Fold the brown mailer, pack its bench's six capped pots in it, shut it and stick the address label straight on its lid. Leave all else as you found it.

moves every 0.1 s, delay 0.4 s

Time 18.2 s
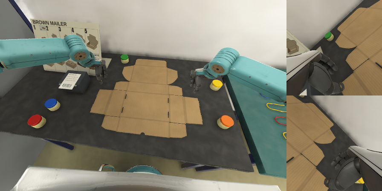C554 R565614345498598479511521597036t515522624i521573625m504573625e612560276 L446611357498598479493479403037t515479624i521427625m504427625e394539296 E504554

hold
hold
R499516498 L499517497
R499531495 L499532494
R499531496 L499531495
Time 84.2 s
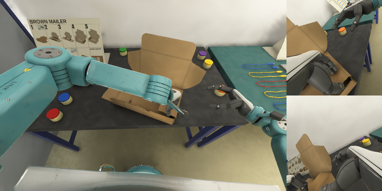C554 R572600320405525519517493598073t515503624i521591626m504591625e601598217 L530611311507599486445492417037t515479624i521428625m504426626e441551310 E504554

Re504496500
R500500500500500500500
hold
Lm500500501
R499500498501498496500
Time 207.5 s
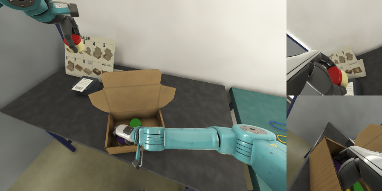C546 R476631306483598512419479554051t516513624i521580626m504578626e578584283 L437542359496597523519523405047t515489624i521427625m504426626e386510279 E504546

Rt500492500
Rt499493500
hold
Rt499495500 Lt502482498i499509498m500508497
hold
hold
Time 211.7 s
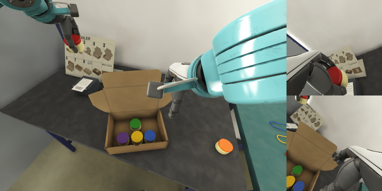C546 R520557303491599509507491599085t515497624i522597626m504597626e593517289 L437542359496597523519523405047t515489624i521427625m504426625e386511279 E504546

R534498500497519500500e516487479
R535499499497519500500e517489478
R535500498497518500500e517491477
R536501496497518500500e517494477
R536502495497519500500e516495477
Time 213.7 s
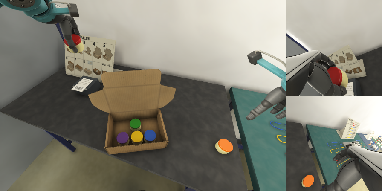C546 R589572299492600498598509520085t515497624i522597626m504597626e626513251 L437542359496597523519523405047t515489624i521427625m504426625e386510279 E504546

R500550499e499528512 Le500500500
R500532499e502522505
hold
L500499499
hold
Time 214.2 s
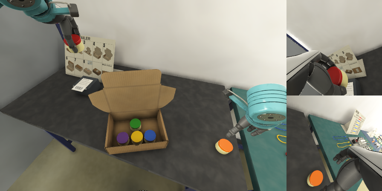C546 R589599299492600498598508519085t515497624i522597626m504597626e626525259 L437542359496597523519523405047t515489624i521427625m504426625e386510279 E504546

hold
hold
R501520499t500506501i500496500m500496500e499515503
R502539498e499530504
R502548498t500505500i500496500m500495500e498533505
R501546499t500503500i500496500m500495500e497532504
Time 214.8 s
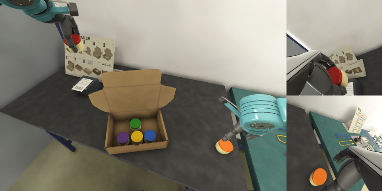C546 R589607299492600498598509519085t515497624i522597626m504597626e626530260 L438542358496597523519523405047t515489624i521427625m504426625e386510279 E504546

R500536499t500502500m500495500
R500525499t500503500i500496500m500495500
R500513499i500496500m500495500
Rt500503500m500495500
R500500500t500503500i500496500m500495500
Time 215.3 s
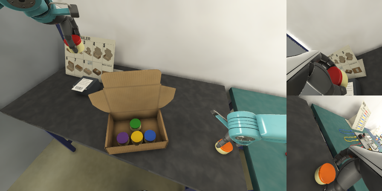C546 R590625298492600498598508519073t515503625i521592626m504591626e625543263 L438542358496597522519523404047t515489624i521427625m504426625e386510279 E504546

Rt500503500i500496500m500495500
Rt500503500i500496500m500495500
Rt500503500i500496500m500495500
Rt500503500i500495500m500494500
Rt500504500i500495500m500494500
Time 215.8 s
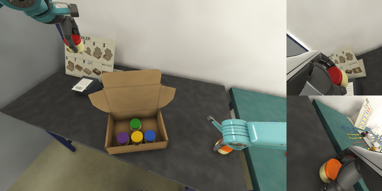C546 R590632298492600498598509519062t515507625i521586626m504583626e624547264 L438542358496597523519523405047t515489624i521427625m504426625e386510279 E504546

Rt500504500i500495500m500494500
Rt500499500i500495500m500499500
Rt500503499i500498499m500498499
Rt500511499i500495499m500497499
Rt501517498i499492498m500495498
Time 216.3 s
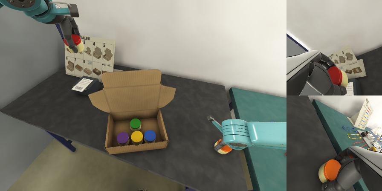C546 R590632298492600498598509519051t515511625i521579626m504575626e624547264 L438542358496597523519523405047t515489624i521427625m504426625e386510279 E504546

Rt501517498i499491498
R500496500t501517498i499489498m500492498
R500478500
R500458500i500489499
R500448500t501517498
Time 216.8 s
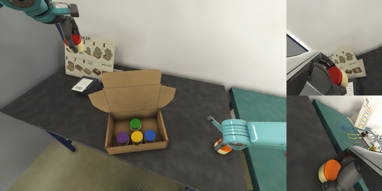C546 R590632298492600498598509519048t515512624i521577625m504573625e624547264 L438542358496597523519523405047t515489624i521427625m504426625e386510279 E504546

R497451501500499500500e505479492
R480469507500495499500e491485516
R461487513501490497500e477494539
R451496515501487497500e467498548
R450497515502487497500
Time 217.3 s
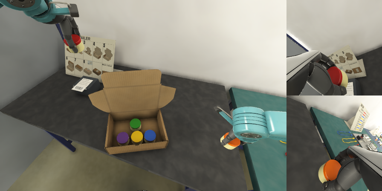C546 R590615298491600499598509519047t515512624i521576625m504573625e627542259 L438542358496597523519523405047t515489624i521427625m504426625e386510279 E504546

R451496515502487497500
R452496515502487497500
R451497516502487498500e459500532
R451497515502487498500e456495529
R451496515502487497500e452486526 Lt499483498
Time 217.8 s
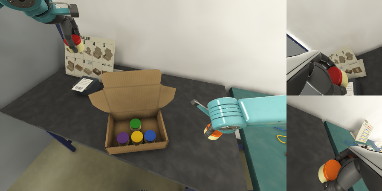C546 R571608304496600500593504536047t515512624i521576625m504573625e615538276 L438542358496597522519523404047t515489624i521427625m504426625e386510279 E504546

R452496515502487497500e452487521
R452496515502487498500e455493516
R452496515502487498500e457498512
R452496516502487498500e458498509
R451497515503486498500e457499506
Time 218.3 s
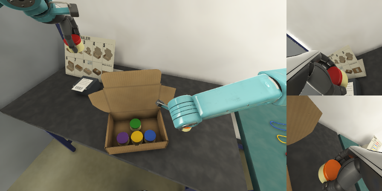C546 R542606313502600503580496560047t515512624i521576625m504573625e591536294 L438542358496597523519523405047t515489624i521427625m504426625e386511279 E504546

R451497515503486497500e459499504
R455496514502488498500e464500502
R473497508501493499500e479500500
R491499503501497500500e494500500
R500500500e500499500
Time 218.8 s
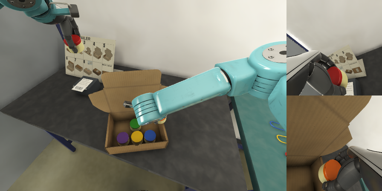C546 R516605321506599508563490577047t515512624i521576625m504573625e567534300 L438542359496597522519523405047t514489624i521427625m504426625e386511279 E504546

hold
R500503500 Lt501483498
R501521500500499500500
R501540500e500535500
R501549501e499545498
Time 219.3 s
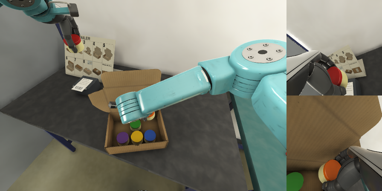C546 R507604324507599510555488582047t515512624i521576625m504573625e557533301 L438542358496597522519523404047t514489624i521427625m504426625e386510279 E504546

R501548500e500544496
R500538499e500534495
R500525499e501525495
R500512500
Rt500517498m501494498
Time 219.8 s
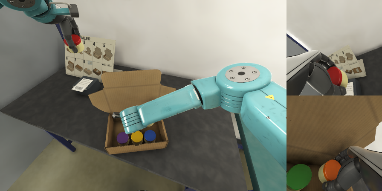C546 R507618325507599510555488583047t515512624i521576625m504573625e556545300 L438542359496597523519523405047t514489624i521427625m504426625e386510279 E504546

R500500500
hold
R500500500t500513499i500492499m500495499 Lt502482498
Rt500504500i500497500m500498500
Rt500499500i500501500m500501500
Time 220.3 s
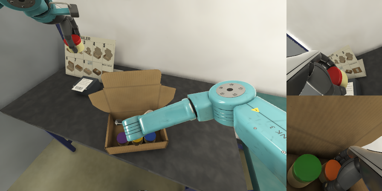C546 R507630325507599510555488583047t515512624i521576625m504573625e556557299 L438542359496597523519523405047t514489624i521427625m504426625e386510279 E504546

Rt500499500i500501500m500501500
Rt500499500i500502500m500502500
Rt500498500i500502500m500502500
Rt500495500i500506500m500507500
Rt500490500i500511500m500514500
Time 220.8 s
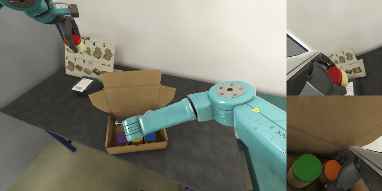C546 R507630325507599510555488583050t515510624i522577626m504574626e556557299 L438542358496597522519523405047t515489624i521427625m504426625e386510279 E504546

Ri499510500m500514500
hold
hold
hold
R500497500
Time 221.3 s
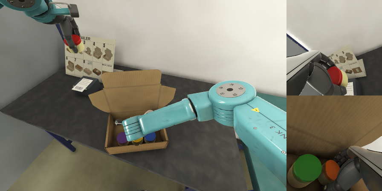C546 R507630325507599510555488583067t515503625i522587626m504585626e556557299 L438542358496597523519523405047t515489624i521427625m504426625e386510279 E504546

R500481500
R500463500t500501500
R500454500
R500453500t500503500e506472504
R500454500e505469503
R500454500e502461502
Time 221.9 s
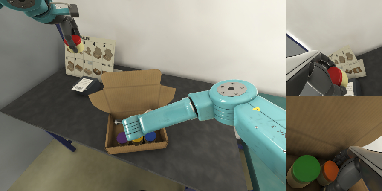C546 R507629325507599510555488583076t515500624i521590626m504591626e557555299 L438542358496597522519523405047t515489624i521427625m504426625e386510279 E504546

R500451500e499452499
R500448500e498445495
R500447500e500445491 Le500500500
R500448500e500448487
R500447500e501454485
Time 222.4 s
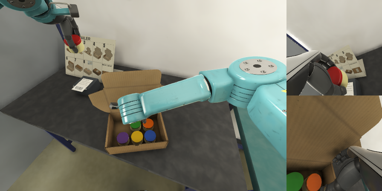C546 R507602325507599511555488583073t515502624i521590626m504591626e560539301 L438542358496597523519523405047t515489624i521427625m504426625e386510279 E504546

R500447500e502456482
R500447500e503462482
R501447500e504464480
R508450502501499499500e509466478
R517454504503498498500e517473480
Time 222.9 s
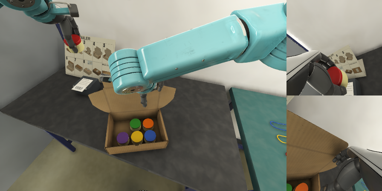C546 R507574324507599511555487583073t515502624i521590626m504591626e560511295 L438542358496597522519523404047t515489624i521427625m504426625e386510279 E504546

R531466506506497497500
R542480509509496496500
R549492511510495495500
R551499511510495495500
R551502510510495495500e546505483
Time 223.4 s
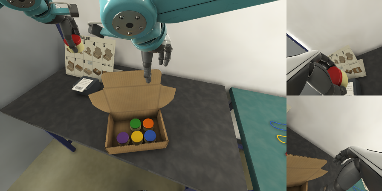C546 R511547325508599513553485583073t515502624i521590626m504591626e565492285 L438542358496597523519523405047t515489624i521427625m504426625e386510279 E504546

R551502510510495495500e545507480
R551501510510495494500e546512479 Lt500482498m500507498
R551502511510495494500
R551502511511495495500
R552502510511495495500
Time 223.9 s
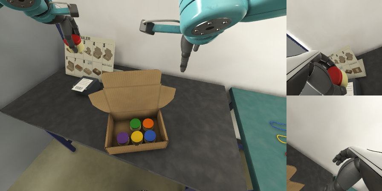C546 R536541331514594531544466583073t515502624i521590626m504591626e588492277 L438542358496597522519523404047t515489624i521427625m504426625e386510279 E504546

R552502510510495495500
R548502510509496495500
R530502506506498497500
hold
hold
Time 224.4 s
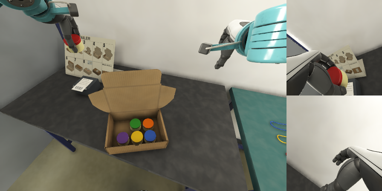C546 R564542338519585550531447579073t515502624i521590626m504591626e614503264 L438542358496597523519523404047t515489624i521427625m503426625e386510279 E504546

hold
R500500500500500500500 L510500491497507501500
L520499481495515501500
L524499476494518501500
L524499476494518502500e499495496
